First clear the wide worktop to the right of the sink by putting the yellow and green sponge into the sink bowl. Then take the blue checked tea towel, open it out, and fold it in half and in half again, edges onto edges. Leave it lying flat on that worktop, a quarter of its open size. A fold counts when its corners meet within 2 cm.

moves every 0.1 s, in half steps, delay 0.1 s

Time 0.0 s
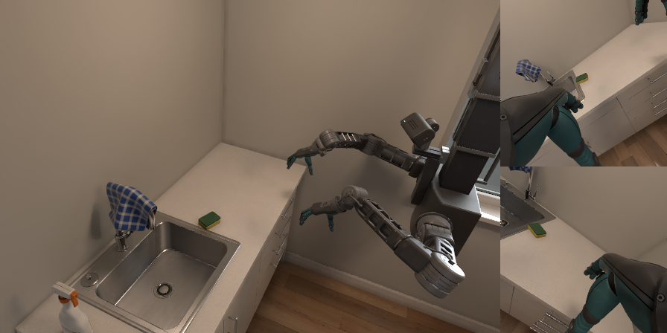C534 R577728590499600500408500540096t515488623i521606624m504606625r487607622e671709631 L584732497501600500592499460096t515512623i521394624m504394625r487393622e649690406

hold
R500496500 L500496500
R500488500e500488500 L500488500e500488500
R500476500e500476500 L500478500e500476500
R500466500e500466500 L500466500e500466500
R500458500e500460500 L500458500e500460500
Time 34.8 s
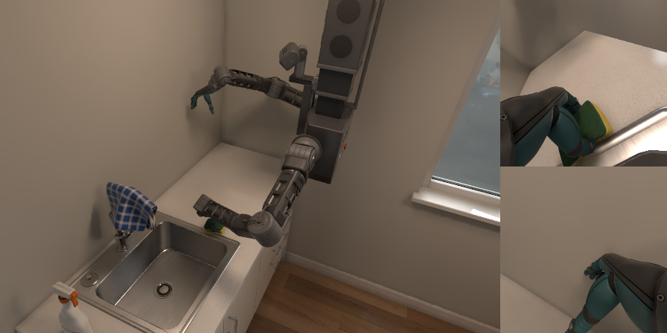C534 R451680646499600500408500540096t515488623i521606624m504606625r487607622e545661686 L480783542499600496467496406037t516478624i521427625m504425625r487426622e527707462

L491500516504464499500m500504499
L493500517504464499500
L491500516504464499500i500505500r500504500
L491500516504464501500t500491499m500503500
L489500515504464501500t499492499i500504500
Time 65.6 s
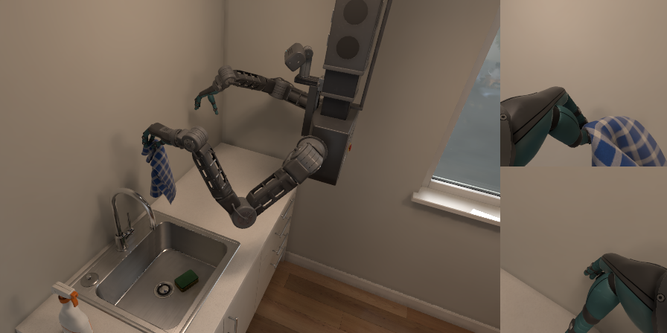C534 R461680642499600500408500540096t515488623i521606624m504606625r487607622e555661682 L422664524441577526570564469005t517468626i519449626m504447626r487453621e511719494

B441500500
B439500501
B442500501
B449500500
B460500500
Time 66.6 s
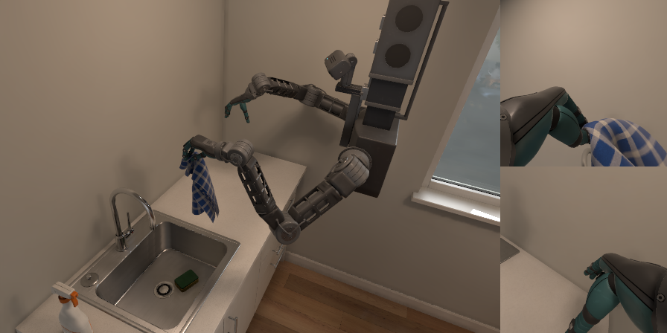C534 R496680626499600500408499540096t515488623i521606624m504606625r487607622e590661666 L457664508441576526570564469005t517468626i519449626m504447626r487453621e547720478

hold
hold
hold
hold
hold
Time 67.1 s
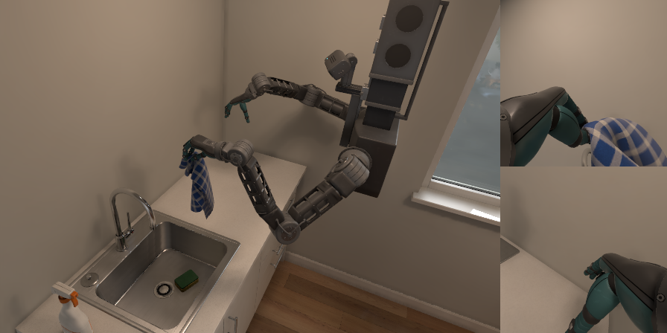C534 R496680626499600500408499540096t515488623i521606624m504606625r487607622e590661666 L457664508441576526570564469005t517468626i519449626m504447626r487453621e547720478

hold
hold
hold
hold
hold
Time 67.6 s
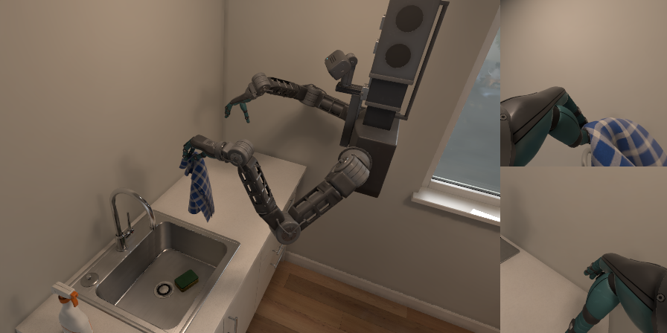C534 R496680626499600500408500540096t515488623i521606624m504606625r487607622e590661666 L457664508441577526570564469005t517468626i519449626m504447626r487453621e547720478

hold
hold
hold
hold
hold
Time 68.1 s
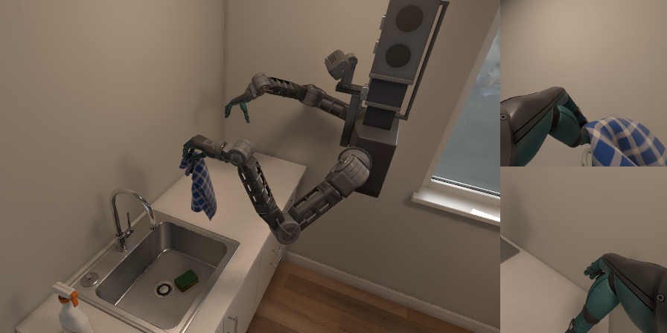C534 R496680626499600500408500540096t515488623i521606624m504606625r487607622e590661666 L457664508441577526570564469005t517468626i519449626m504447626r487453621e547720478

hold
hold
hold
hold
hold
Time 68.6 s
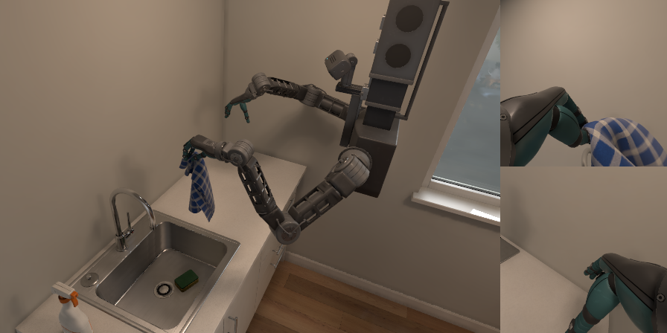C534 R496680626499600500408500540096t515488623i521606624m504606625r487607622e590661666 L457664508441577526570564469005t517468626i519449626m504447626r487453621e547720478

hold
hold
hold
hold
hold
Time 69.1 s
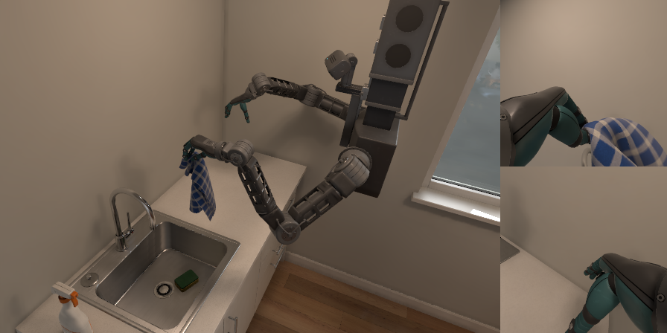C534 R496680626499600500408500540096t515488623i521606624m504606625r487607622e590661666 L457664508441577526570564469005t517468626i519449626m504447626r487453621e547720478

hold
hold
hold
hold
hold
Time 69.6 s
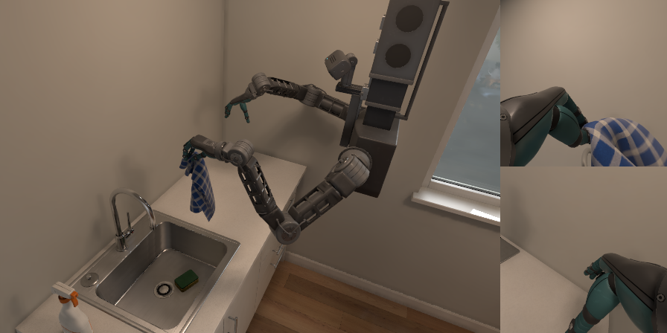C534 R496680626499600500408500540096t515488623i521606624m504606625r487607622e590661666 L457664508441577526570564469005t517468626i519449626m504447626r487453621e547720478

hold
hold
hold
hold
hold
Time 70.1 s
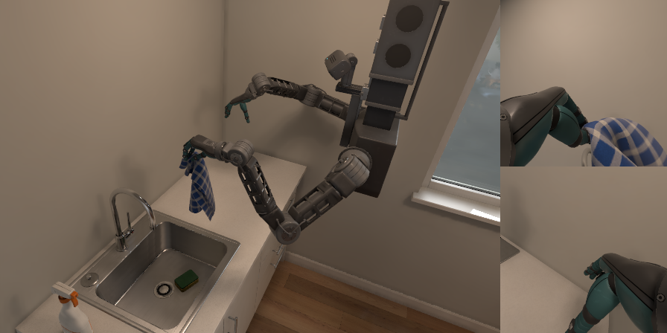C534 R496680626499600500408500540096t515488623i521606624m504606625r487607622e590661666 L457664508441577526570564469005t517468626i519449626m504447626r487453621e547720478

hold
hold
hold
hold
hold
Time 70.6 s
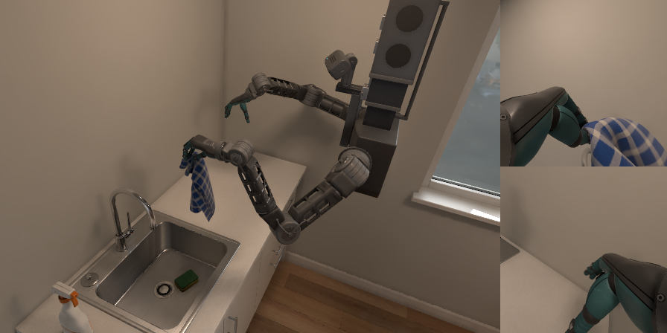C534 R496680626499600500408500540096t515488623i521606624m504606625r487607622e590661666 L457664508441577526570564469005t517468626i519449626m504447626r487453621e547720478

hold
hold
hold
hold
hold
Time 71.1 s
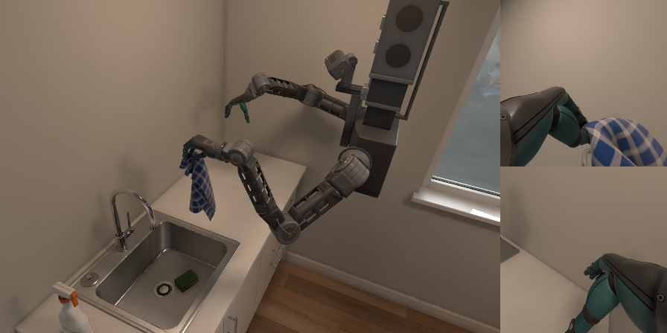C534 R496680626499600500408500540096t515488623i521606624m504606625r487607622e590661666 L457664508441577526570564469005t517468626i519449626m504447626r487453621e547720478

hold
hold
hold
hold
hold
R499500497
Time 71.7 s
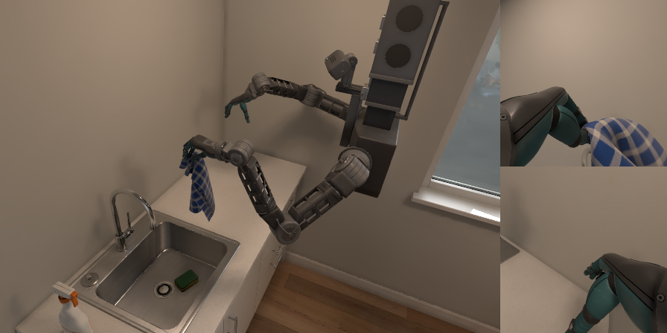C534 R496680626499600500408500540096t515488623i521606624m504606625r487607622e590661666 L457664508441577526570564469005t517468626i519449626m504447626r487453621e547720478

R498502493494500500500
R494506486483502501500
R489510476473504500500e498510499
R485512466465506499500e497510497
R482510457454508500500e495518496
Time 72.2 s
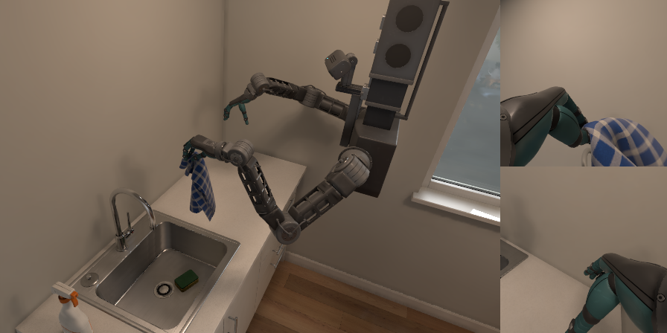C534 R494681621499599485409505541096t515488623i521606624m504606625r487607622e590663666 L457664508441577526570564469005t517468626i519449626m504447626r487453621e547719478

R478508449442512499500e495524496
R474500444432516496500e494526494
R472492441425518493500e495532494
R467480444415524490500e494536492
R460468452404530487500e495538494
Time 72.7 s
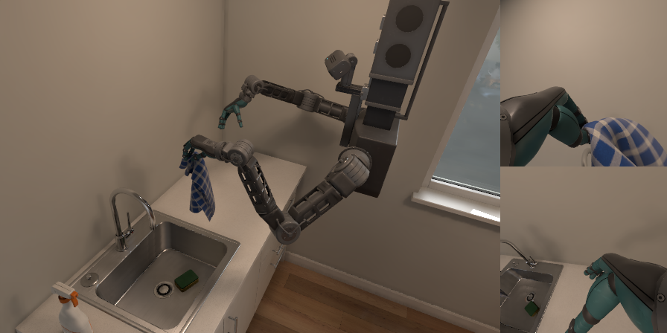C534 R487679603496567426417539540096t515488623i521606624m504606625r487607622e587671664 L457664508441577526570564469005t517468626i519449626m504447626r487453621e547720478

R454458465395534482500e495540494
R448450486388536476500e496542492
R437444514382540469500e497546489
R429446545375544463500e496552486
R425456573368544459500e498554485
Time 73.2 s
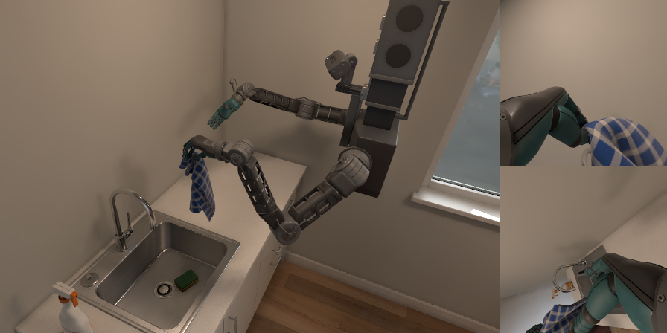C534 R473664600473485405439579505096t515488623i521606624m504606625r487607622e586679662 L457664508441577526570564469005t517468626i519449626m504447626r487453621e547720478

R422468595361544457500e498558479
R422486608358542458500e497558470
R433506601363538462500e497556463
R446526594370536466500
R459544592376534468500
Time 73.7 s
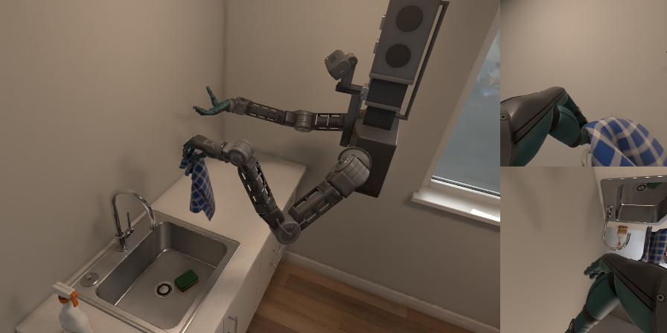C534 R450658632428431501455546423096t515488623i521606624m504606625r487607622e585696652 L457664508441576526570564469005t517468626i519449626m504447626r487453621e547719478

R471562600379534466500
R484572610380532467500
R499580619382532469500
R509584620384532474500
R520582611388530478500
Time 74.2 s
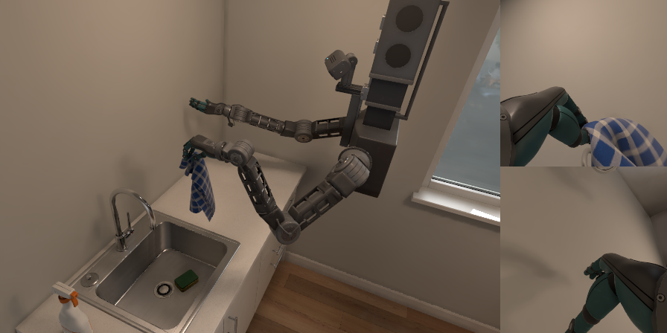C534 R447681664428499569434472430096t515488623i521606624m504606625r487607622e586705646 L457664508441577526570564469005t517468626i519449626m504447626r487453621e547720478

R527582594393528479500e505506506
R533578577399526481500e505504510
R535574557407526483500e503504505
R534568538416524486500e503504503
R532560525426522488500e503502503
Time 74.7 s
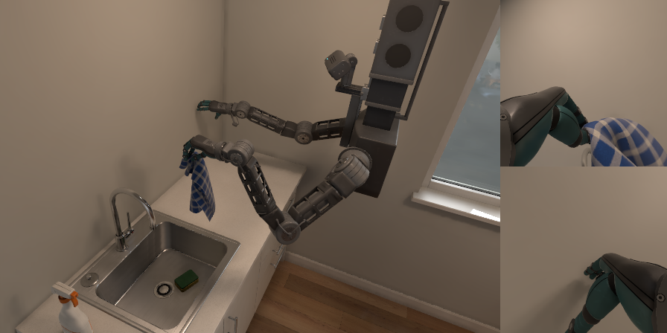C534 R455703682447565555418446485096t515488623i521606624m504606625r487607622e587706647 L457664508441577526570564469005t517468626i519449626m504447626r487453621e547720478

R529550515435518488500e503500503
R524542505444514491500e501502503
R521532500456512493500e501502503
R517524499466510494500e501502503
R511514499476506495500
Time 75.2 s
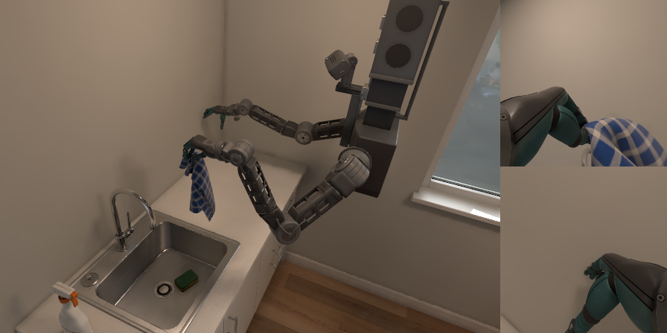C534 R463716683460590518414456526096t515488623i521606624m504606625r487607622e588707648 L457664508441576526570564469005t517468626i519449626m504447626r487453621e547719478

R506510500489504496500
R503502499496502499500
hold
hold
R525498501501504503500t500505501i500495501m500494500r500494500e522530515 L510504516498510499500
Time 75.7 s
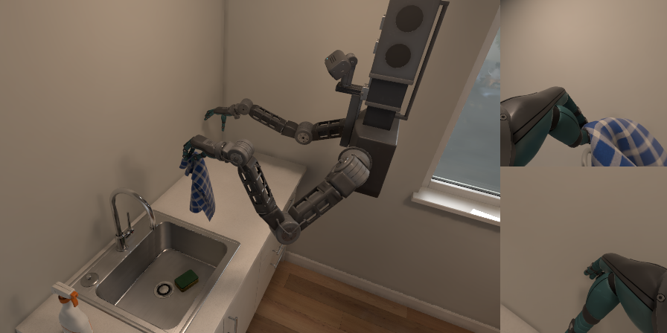C534 R464718682462591513414459530096t515488623i521606624m504606625r487607622e588707648 L457664508441577526570564469005t517468626i519449626m504447626r487453621e547720478

R552496502503508505500t500512501i500488501m500488500r500488500e549560532 L521510534498520499500
R579498502503512505500t500512501i500486501m500488500r500488500e571572547 L531518549496528499500
R593496498504516508500t500513500i500488500m500488500r500488500e582568553 L536522559496532499500
R598496495504516508500t500512500i500489500m500488500r500488500e584564541 L539522564494536498500
R600498496504516508500t500512500i500489500m500488500r500488500 L539522564494538498500
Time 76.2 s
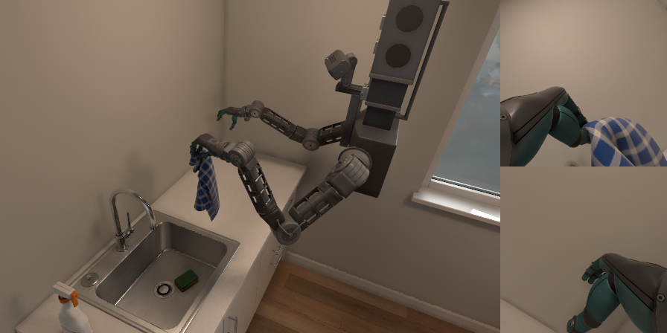C534 R481716683458589520420454537071t515504624i521589626m504591625r488591622e601721657 L464668520449578536562563453005t517468626i519449626m504447626r487453621e548722479

R599496497504518508500t500512500i500489500m500488500r500488500 L537520564494538498500
R599498497504518508500t500503500i500499500m500499500r500495500 L539520564497538497500
R600504494506518508500t501514498i500493499m500497499r500495500 L538522566497538497500
R599512491506518508500t500503500i500496500m500495500r500497500 L538522566494536498500
R593520485501514503500t500502500m500495500r500497500 L536522566494536498500
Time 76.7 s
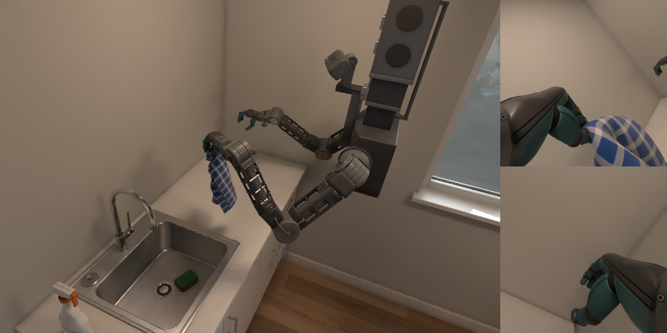C534 R510717681455583532431445548040t516521624i521575625m504578625r488577622e626739657 L476675540466581548540558429004t518468626i519449626m504449626r487453621e547723484

R584526484497506495500t499499500i500499500m500500501 L536520566495538496500
R574530483492496485500t500513498i500492499m500498500e558514510 L536520566497538497500e490500532
R567534481486488477500t500499500i500501500m500499500 L538520566496536499500e491502537
R561538479485484474500i500502500 L537522568494536498500
R556544474485482474500t500493501 L536522566494536498500
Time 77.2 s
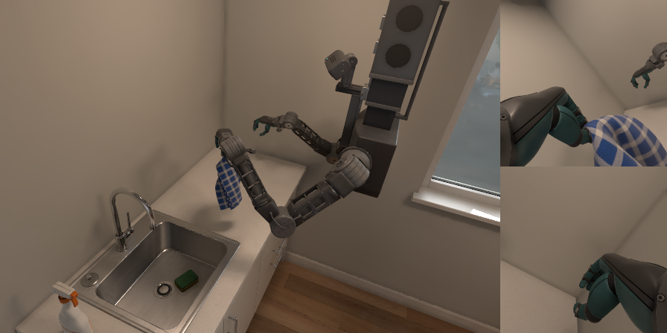C534 R529725676464590525424456549035t515524624i521572625m504575625r488575622e639743658 L486680556483584552518555418004t519468626i519449626m504449625r487453621e545724490

R554552469484482472500 L536522566495538496500
R551554470485482474500 L537520568495538496500
R539546475488486479500 L537520568494536498500
R529532482490490484500 L537522568496536499500
R516516490 L536526566496536499500
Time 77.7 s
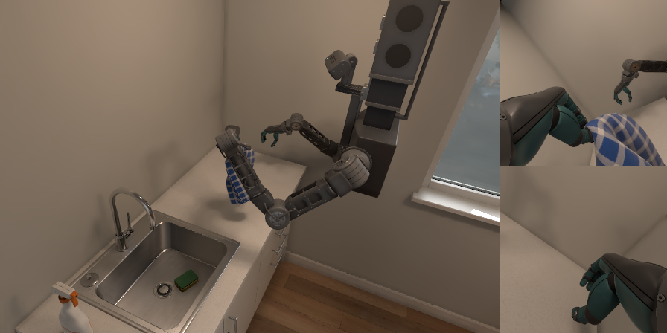C534 R542738668482598509411480540040t515519624i521574625m504575625r488575622e649744659 L497686574503587550490550414004t520468626i519449626m505450625r487453621e542722499

L533530563494536498500
L531538556494534498500
L526550550494528498500
L521570540491516501500
L517590533491506503500
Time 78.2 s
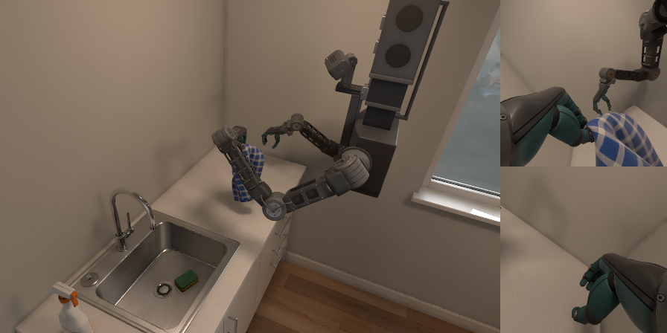C534 R544739667484598507410482539041t515519624i521574625m504575625r488575622e650744660 L506700590518589541465545418003t521468626i519449626m505451625r487453621e542722510

L514602528490502505500
L513602527490500505500
L513598531490498505500
L515596538491498503500
L521592548491500503500e528526519
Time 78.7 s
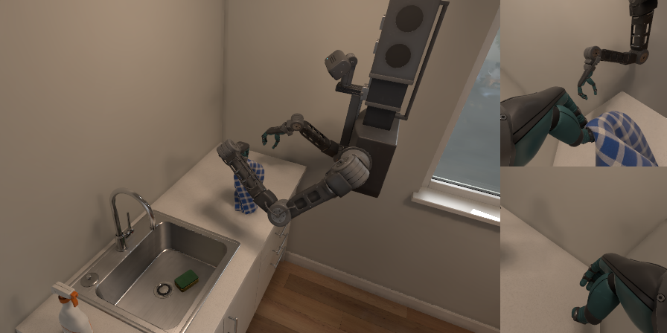C534 R544739667484598507410482539041t515519624i521574625m504575625r488575622e650744660 L510727598514593533463536414003t521468626i519449626m505451624r487453621e549730510

L524588556491500503500
R500500500 L526586558492500504500
L526584558492500506500e509506511
L525582560492500504500e501500509
L524578558492500504500e496494511
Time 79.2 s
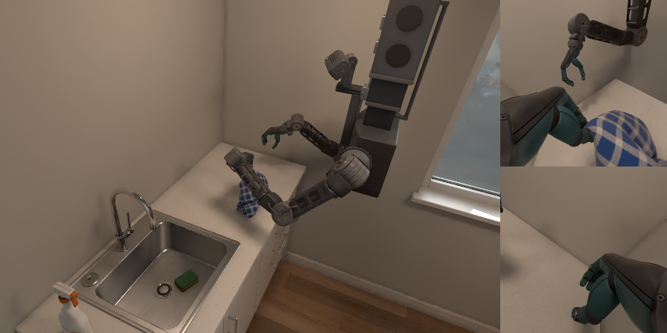C534 R544739667484598507410482539041t515519624i521574625m504575625r488575622e650744659 L517750613512596525461528412003t521468626i519449626m505451624r487453621e553734515

L524570556e496494513
L522562549e496494513
L521558546e502498521
L521554548
L522554551
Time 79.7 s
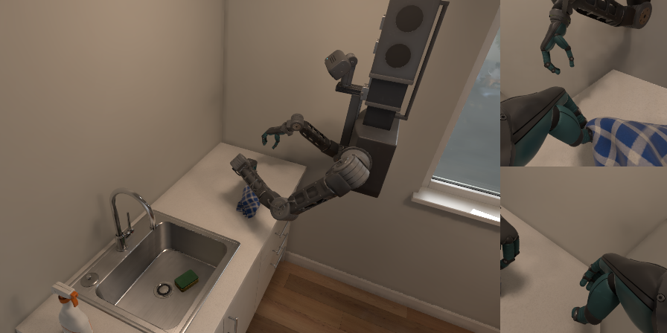C534 R544739667484598507410482539041t515519624i521574625m504575625r488575622e650744659 L523767627511597524461526412003t521468626i519449626m505451624r487453621e553733521

L522554549
L517544539
L513532527
L506516514
hold
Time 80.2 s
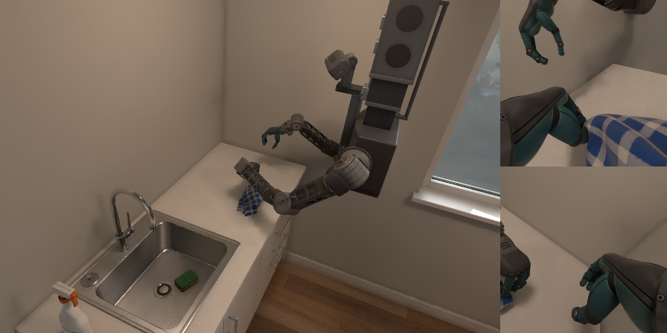C534 R544739667484598507410482539041t515519624i521574625m504575625r488575622e650744659 L527777636511597524461526412003t521468626i519449626m505451624r487453621e557733530

L500500500
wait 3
L500498500m500504498
Lt496480493i501507498m500497500r499493501
L500496500t495499497i502490500m500488500r499483501
L498492499t494512498i501479499m500476501r500476500
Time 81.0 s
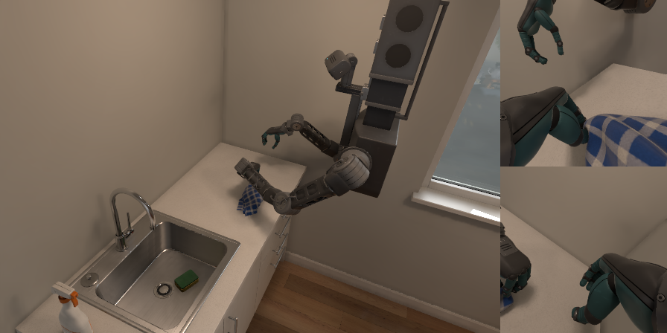C534 R544739667484598507410482539041t515519624i521574625m504575625r488575622e650744659 L527777636511597524461526412004t521468626i520448626m504450625r487452622e557733529

L497470495t495516499i500481499m500482500r500484500
L494446486t498514500i500484499m500486500r501491499
L486424472t499505500i500494500m500495500r501494500
L478416457498498499500t500501500i500499500
L468436435496496501500
